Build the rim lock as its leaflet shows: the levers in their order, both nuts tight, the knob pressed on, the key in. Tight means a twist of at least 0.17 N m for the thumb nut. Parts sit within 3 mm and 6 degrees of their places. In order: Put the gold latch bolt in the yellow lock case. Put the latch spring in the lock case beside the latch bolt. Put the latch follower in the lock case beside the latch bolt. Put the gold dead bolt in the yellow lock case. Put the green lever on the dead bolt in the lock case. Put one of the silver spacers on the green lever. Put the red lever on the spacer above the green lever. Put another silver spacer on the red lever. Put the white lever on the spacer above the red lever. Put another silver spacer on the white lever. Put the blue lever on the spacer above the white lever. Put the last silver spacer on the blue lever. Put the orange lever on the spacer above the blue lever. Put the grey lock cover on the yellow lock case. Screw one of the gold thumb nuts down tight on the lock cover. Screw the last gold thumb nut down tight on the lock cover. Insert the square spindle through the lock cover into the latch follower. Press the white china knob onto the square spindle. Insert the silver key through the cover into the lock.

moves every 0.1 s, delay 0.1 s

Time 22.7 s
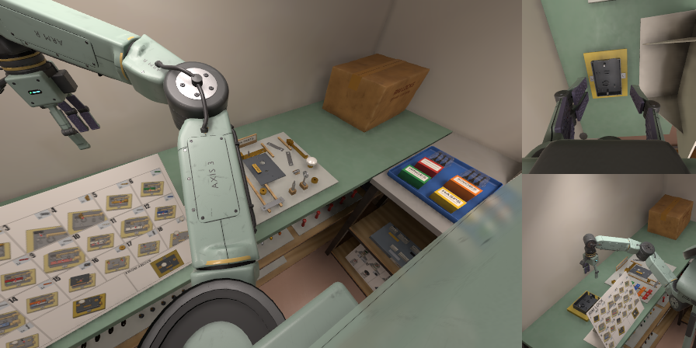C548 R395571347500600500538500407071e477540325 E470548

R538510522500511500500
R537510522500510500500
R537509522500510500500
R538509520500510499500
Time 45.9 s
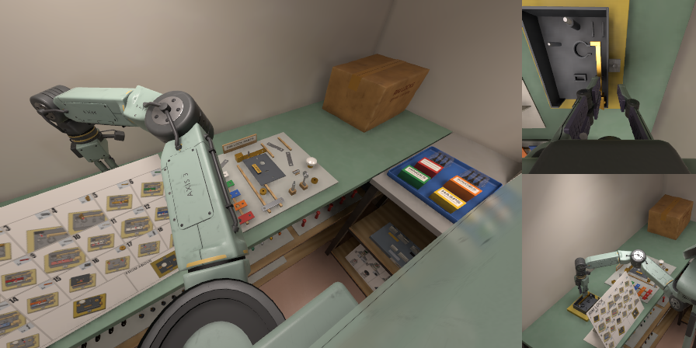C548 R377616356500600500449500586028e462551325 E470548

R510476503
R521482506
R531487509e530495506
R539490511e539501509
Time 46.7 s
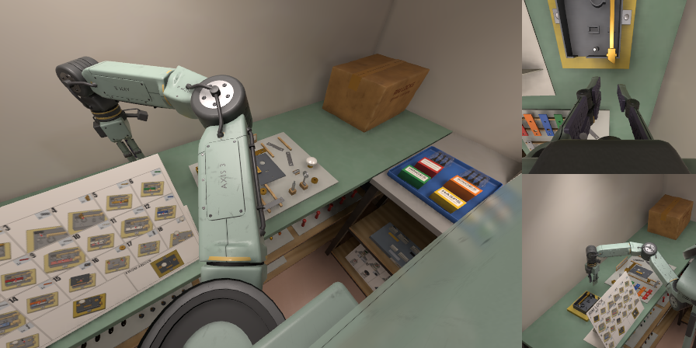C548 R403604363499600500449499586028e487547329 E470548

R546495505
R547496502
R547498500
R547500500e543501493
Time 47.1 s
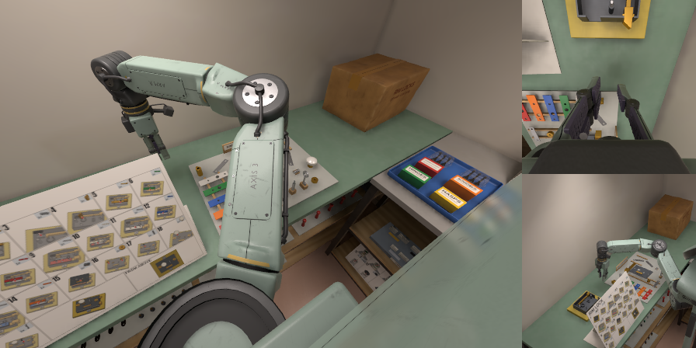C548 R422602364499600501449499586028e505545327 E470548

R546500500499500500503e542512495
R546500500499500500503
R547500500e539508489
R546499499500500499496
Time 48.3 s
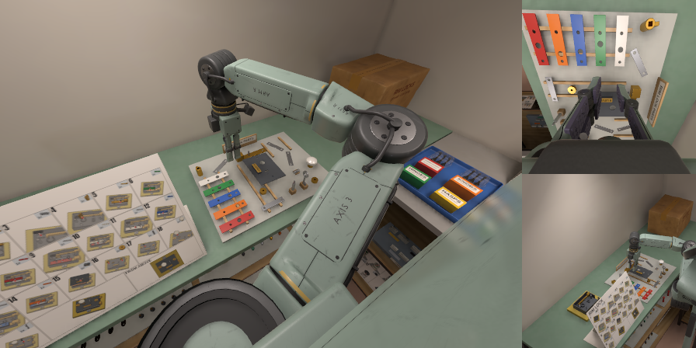C548 R480602364499600501449499586026e550550306 E470548

R546500499499500500503e524507479
R543500499499500500503
R540500500500500499497
R530500499500500499500
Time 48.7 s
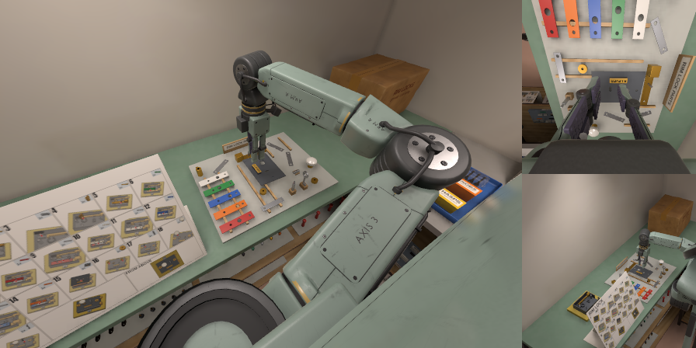C548 R498602363499600500449499586026e559552297 E470548

R519499499
R509499500
R503500500
hold
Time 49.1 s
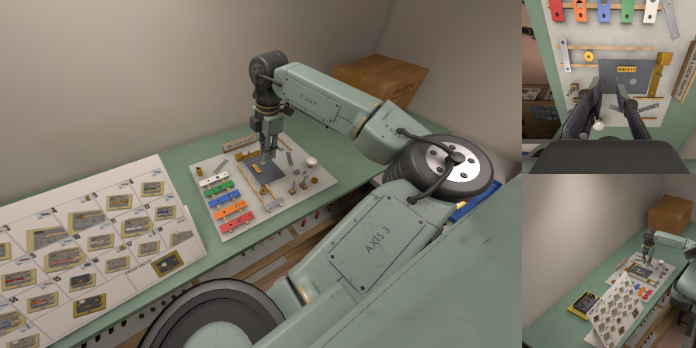C548 R504602363499600500449500586025e561553294 E470548

hold
B501500500
B509498500
B523493500
B538489500
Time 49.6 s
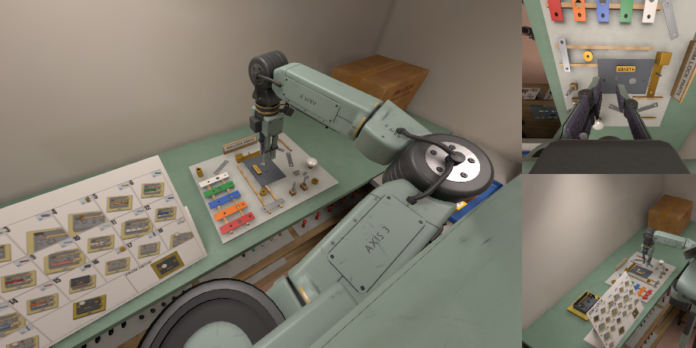C548 R503601363500600500449499586025e561553295 E470548

B543487500
B537489499
B523493499
hold
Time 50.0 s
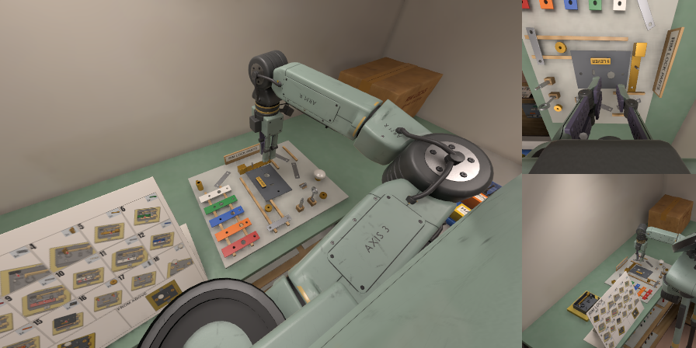C548 R503602363500600500449500586025e561552294 E470548

hold
hold
hold
hold
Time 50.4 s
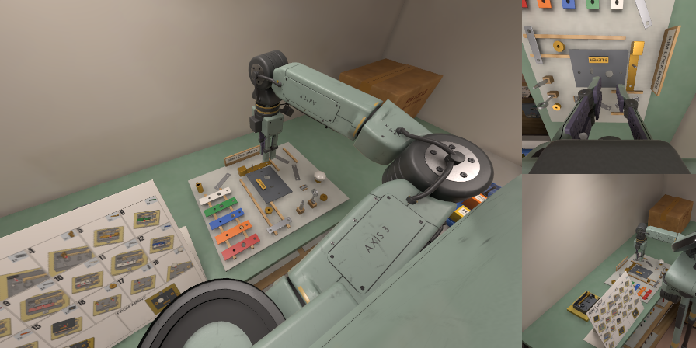C548 R503602363500600500449500586025e561553294 E470548

hold
hold
R505502499
R511505497
R522508494
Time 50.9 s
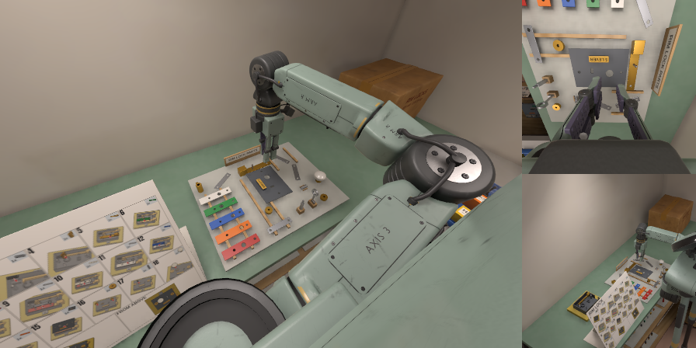C548 R505603363500600500449500586025e562553293 E470548

R531511492
R536514492500501500500
R538516491
R539516491
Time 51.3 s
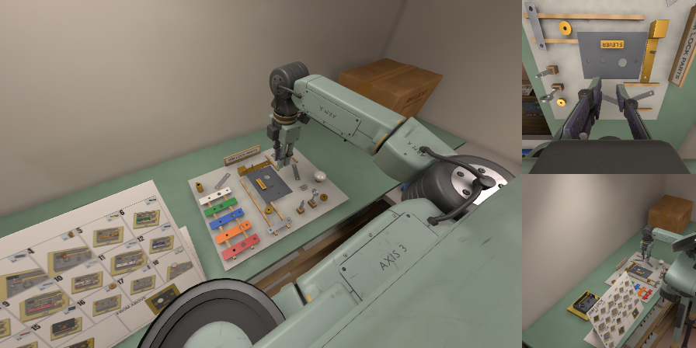C548 R519608359499600500450500586025e569557284 E470548

R538516490500500500503
R534519489
R531523488500501499496
R522525489
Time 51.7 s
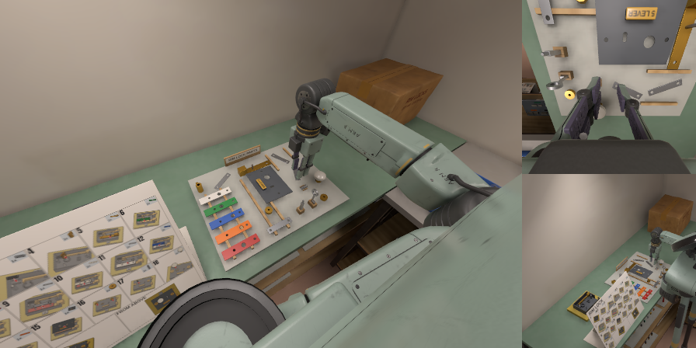C548 R534616355499600500450500587027e574562274 E470548

R515524491500500500500
R507520495
R503516498
R500511500
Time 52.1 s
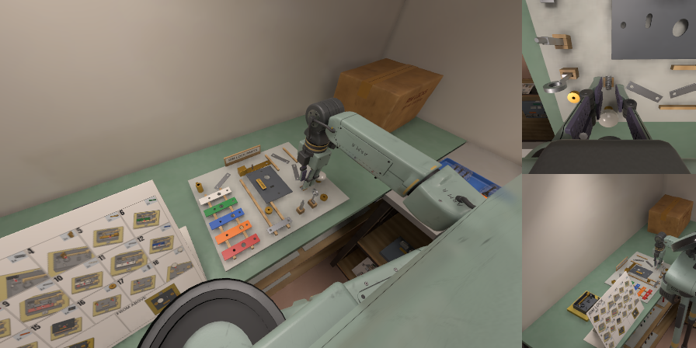C548 R538625352499600500450499587022e576566270 E470548

R500507500
R500503500
R500501500
hold
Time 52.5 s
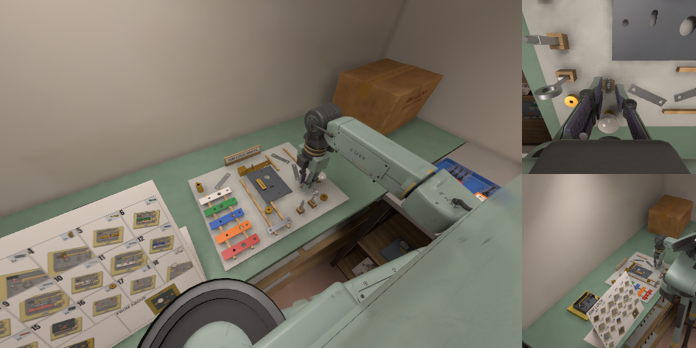C548 R538627352499600500450500587022e576567270 E470548

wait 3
R500501500
R500503500
R499505499
R499505499
R500504500
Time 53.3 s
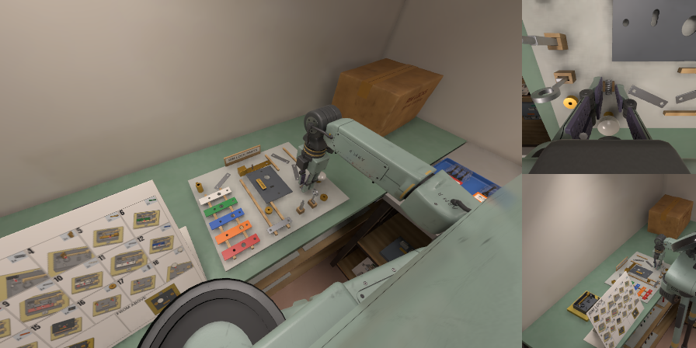C548 R538628352499600500450500587022e577568270 E470548

R500503500
hold
hold
R500500500
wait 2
R500500500500500500487
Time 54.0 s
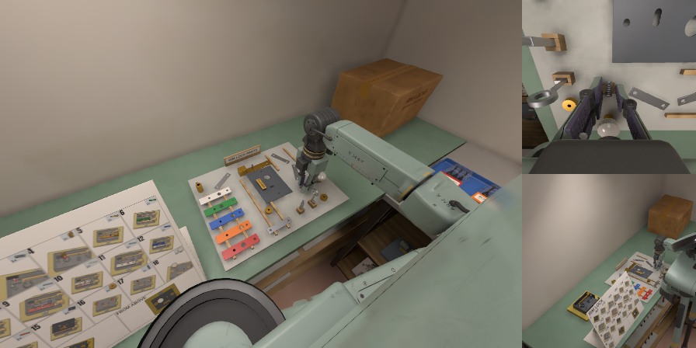C548 R537629352499600500450500587022e577568270 E470548

hold
hold
hold
hold
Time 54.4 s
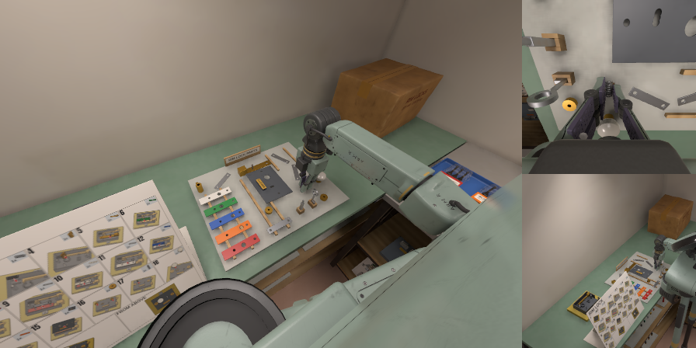C548 R537629352499600500450500587012e577568270 E470548

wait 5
R500499500
R500498500
R500495500
R500492500
